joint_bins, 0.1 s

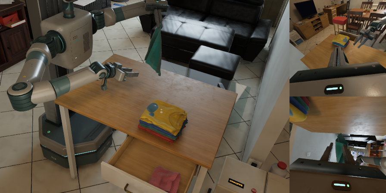R joints 92 62 -88 130 -78 27 -10, 532 -80 946, 28 87 -41, -95 31 0, 40. L joints 97 61 -55 122 -79 64 -161, 558 171 1131, 52 -69 -50, -78 -62 4, 4. Torso joints 510. Base. Camera 1074 -1150 1728, -31 72 -62, 89 45 7

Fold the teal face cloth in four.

128 128 128 128 128 128 128 79 127 129 129 129 128 126 125 12 128 128 128 128
